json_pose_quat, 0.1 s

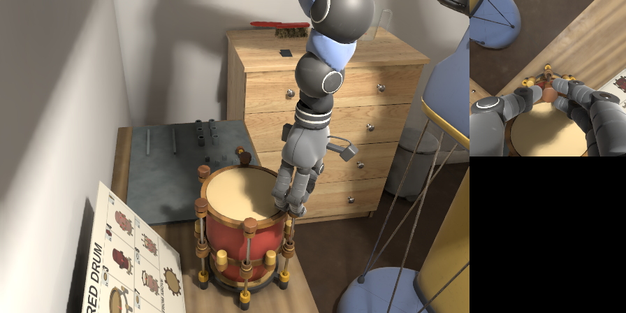R 633 144 274, 1 1 -100, 74 67 1, 15, tips 0 -20 176, 15 16 177, -15 20 178. Base. Camera 889 672 782, -19 -79 -58, -98 21 3
{"arm": {"position": [0.633, 0.144, 0.274], "rotation": [0.001, 0.407, 0.914, 0.004], "gripper": 0.015, "thumb": [0.000, -0.020, 0.176], "index": [0.015, 0.016, 0.177], "middle": [-0.015, 0.020, 0.178]}, "base": [0.000, 0.000, 0.000]}

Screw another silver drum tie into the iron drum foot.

{"arm": {"position": [0.634, 0.144, 0.274], "rotation": [0.005, 0.407, 0.914, 0.003], "gripper": 0.001, "thumb": [0.000, -0.013, 0.174], "index": [0.015, 0.011, 0.176], "middle": [-0.015, 0.014, 0.176]}}
